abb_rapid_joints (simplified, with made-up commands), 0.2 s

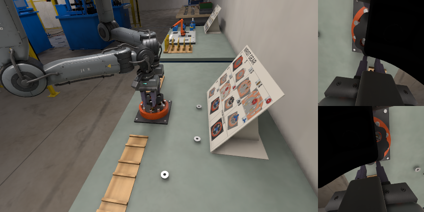R joints -8 10 -43 103 12 -91 -58, 288 -53 95, 1 -3 -100, 100 0 1, 31. L joints -10 7 -26 102 -47 -89 -16, 288 72 92, 1 1 -100, -100 -1 -1, 24. Torso joints 680. Base. Camera 467 -615 506, -19 78 -59, 98 18 -7
T_ROB_R: MoveAbsJ [-8.0,10.1,-43.2,102.6,11.9,-90.7,-57.9], v10, fine, tool0;
T_ROB_R: g_MoveTo 30.6;
T_ROB_L: MoveAbsJ [-9.9,6.6,-25.8,101.6,-47.0,-89.0,-16.1], v10, fine, tool0;
T_ROB_L: g_MoveTo 23.5;
Set_torso [680.2];
Set_base [0.0,0.0,0.0];

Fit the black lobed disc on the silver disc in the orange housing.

T_ROB_R: MoveAbsJ [-9.1,9.0,-41.8,100.9,11.0,-87.2,-59.1], v80, fine, tool0;
T_ROB_R: g_MoveTo 30.0;
T_ROB_L: MoveAbsJ [-7.9,8.7,-29.3,99.2,-45.2,-85.3,-14.2], v80, fine, tool0;
Set_base [0.1,-0.1,0.0];
